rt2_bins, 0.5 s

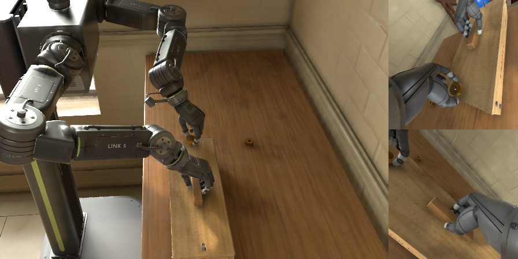R 410 -412 109, 0 2 -100, 100 9 0, 17, tips 13 24 105, 18 53 105, 3 53 105, -11 52 103, -23 52 91. L 407 -225 113, 1 0 -100, -77 64 -1, 15, tips 2 -21 104, 21 -60 105, 6 -37 59, -8 -35 52, -18 -34 47. Base. Camera 349 -1167 893, 6 78 -62, 100 -7 0

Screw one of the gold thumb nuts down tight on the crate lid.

0 128 128 128 128 128 128 251 128 128 128 128 128 128 128 128 128 128 128 128 128 128 128 128 128 128 128 128 128 255 129 116 127 126 140 126 128 128 128 128 128 128 128 128 128 128 128 128
